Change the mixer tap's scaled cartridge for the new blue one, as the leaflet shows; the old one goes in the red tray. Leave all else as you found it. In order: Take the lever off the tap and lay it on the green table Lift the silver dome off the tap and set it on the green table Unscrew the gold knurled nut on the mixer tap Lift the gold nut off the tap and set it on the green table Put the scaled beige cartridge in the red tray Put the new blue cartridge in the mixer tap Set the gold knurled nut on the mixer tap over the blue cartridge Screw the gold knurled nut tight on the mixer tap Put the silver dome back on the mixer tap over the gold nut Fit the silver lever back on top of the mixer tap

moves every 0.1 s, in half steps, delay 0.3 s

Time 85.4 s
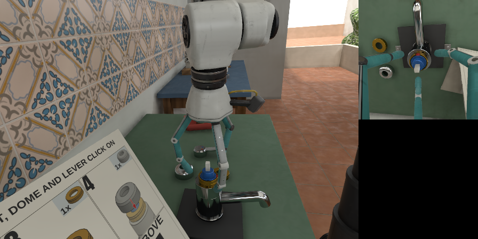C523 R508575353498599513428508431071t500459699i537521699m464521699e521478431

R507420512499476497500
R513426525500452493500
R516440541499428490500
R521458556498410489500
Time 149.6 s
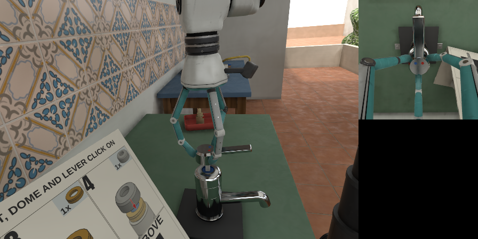C523 R508563354500600500432500426039t500476699i523514699m477514699e522474443

R504510498
R504512498
R504514498
R504514498
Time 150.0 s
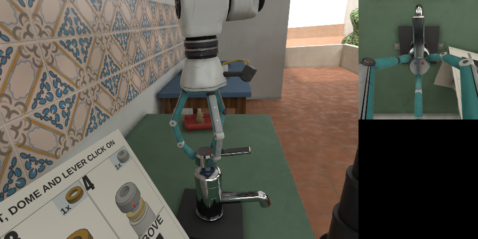C523 R507565354500600500432500426039t500476699i523514699m477514699e522475443

hold
hold
R504498498
R504484498
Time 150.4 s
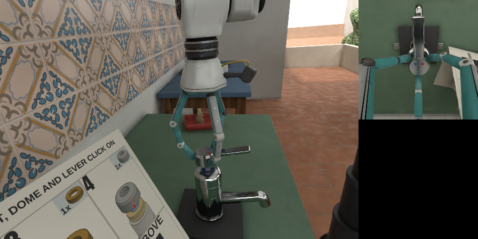C523 R507565354500600500432499426039t500476698i522514699m477514699e522475443

R504484498
hold
Rt499512497m521490493
R503494499
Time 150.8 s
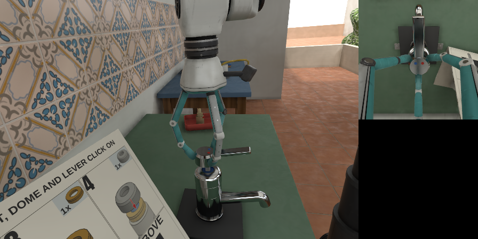C523 R507564354500600500432500426039t500476699i523514699m477514699e522475443

hold
hold
hold
R504500498
R504504498500502500500
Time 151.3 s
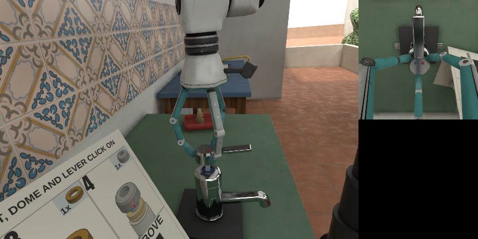C523 R508563354500600500432500426039t500476699i523514699m477514699e522474443

R505508496
R504510498
R504510498e500500500
R503510499
R501508498i480491494m521489493
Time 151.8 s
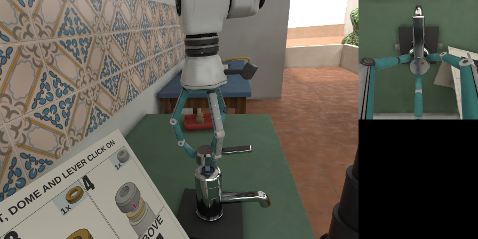C523 R508564353500600500432500427039t500476699i523514699m477514699e522475443

R501512498
hold
hold
hold
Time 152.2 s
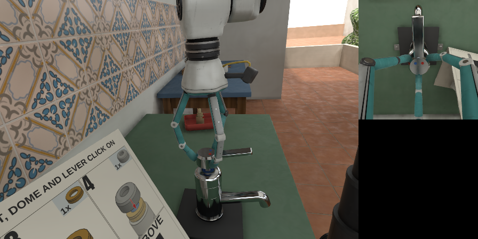C523 R508566353500600500432500427039t500476699i523514699m478514699e522475442

hold
R500504500
R501508498
R500510500
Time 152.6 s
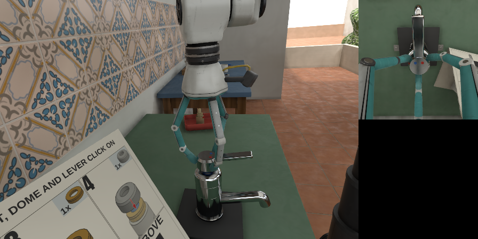C523 R508567353500600500432500427039t500475699i523514699m478514699e522476442

R501510498
R501508498
R501508498
R500508500
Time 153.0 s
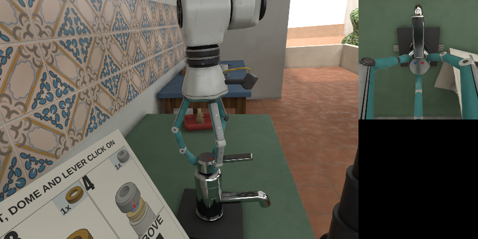C523 R508569353500600500432500427039t500475699i523514699m478514699e522477442

hold
hold
R500502500
R500498500
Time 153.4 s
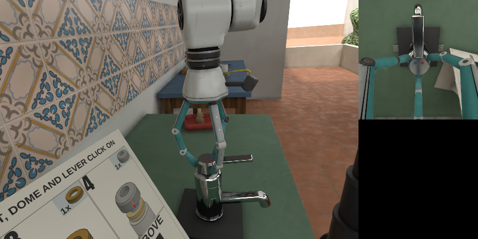C523 R508569353500600499432500427039t500475699i523513699m478514699e522477442

R500494500
R500492500
Ri479492493m520489493
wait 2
Rt500506499i489496497m510494497
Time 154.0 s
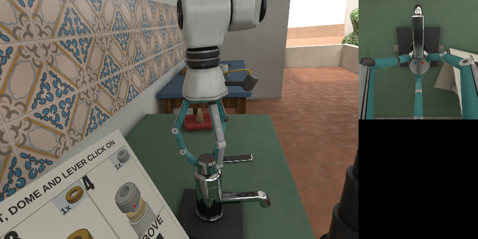C523 R508569353500600500432500427039t500475699i523514699m478514699e522477442

Rt500499500i500499500m500500501
Ri501500500m499500500
Rt500499500i501501500m499501500
Rt500499500i500501500m498501500
Rt500498500i501501500m497502500
Rt500491500i506505500m492504500
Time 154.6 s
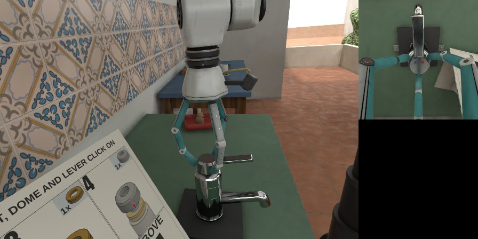C523 R508569353500600500432500427043t500473699i526514700m477514699e522477442

Rt500486500i512508500m488506500
Rt500483500i514508500m486508500
Rt500488500m490506500
hold
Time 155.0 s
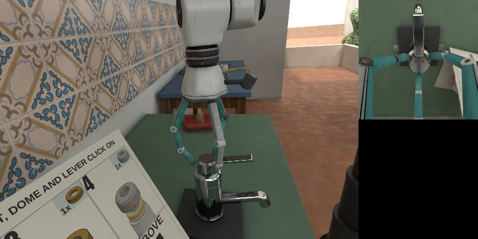C523 R508568354500600500432500427056t500466699i531518700m470518699e522476442

Rm498501500
R504482498
R502454497
R504428498501500503500
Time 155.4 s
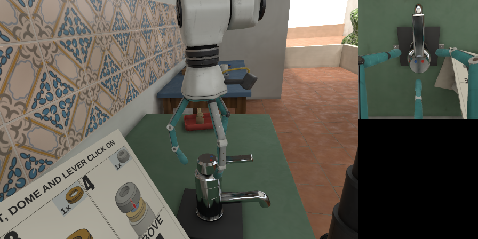C523 R508568354500600500432500427084t500452699i542524700m459524699e522476442

R507418497502500508500
R518418495505500518500e495448497
R533426490508500532500
R550436485511500543500
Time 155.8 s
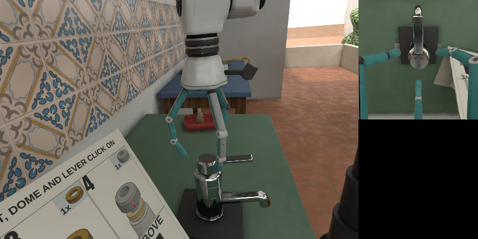C523 R508561353499600500432499427084t500451699i542524700m458525699e522472443

R566450483512500548500
R575464480512500551500
R582478480512500551500
R582488477510500547500e501476388
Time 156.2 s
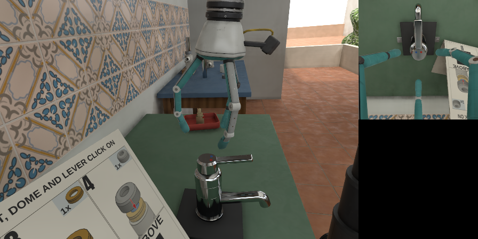C523 R512548352480598504433489427084t500451699i542524700m458525699e520463438

R579494477510500540500e507468383
R561496483508500529500e512466401
R537498491e510474440
R514496497501502506500e505484477
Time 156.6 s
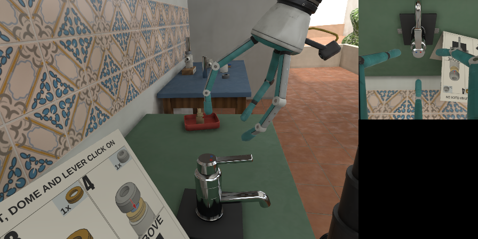C523 R524544349452587510438475425084t500451699i542524700m458525699e520459419

Re500496500
hold
R503500499500500500500
hold
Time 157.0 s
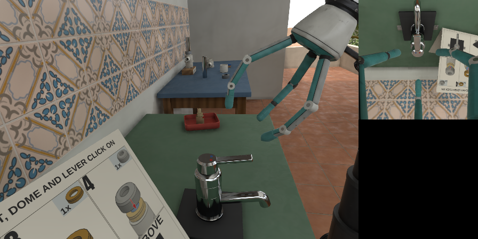C523 R529543348444582512441471425084t500451699i542524700m458525699e522456411

hold
hold
hold
hold
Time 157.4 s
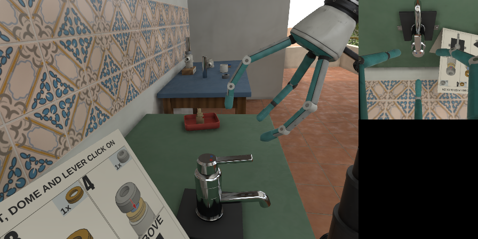C523 R529543348444582512441470425084t500451699i542524700m458525699e522456412

hold
hold
hold
hold
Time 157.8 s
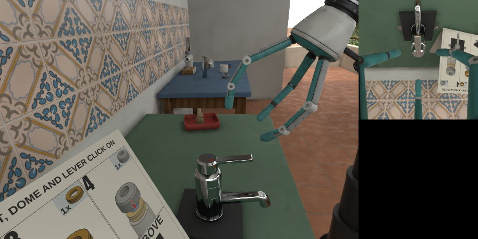C523 R529543348444582512441471425084t500451699i542524700m458525699e522456412

hold
hold
hold
hold
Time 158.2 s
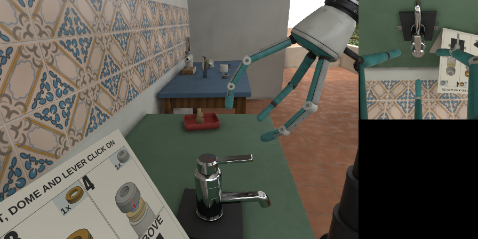C523 R529543348444582512441471425084t500451699i542524700m458525699e522456412

done
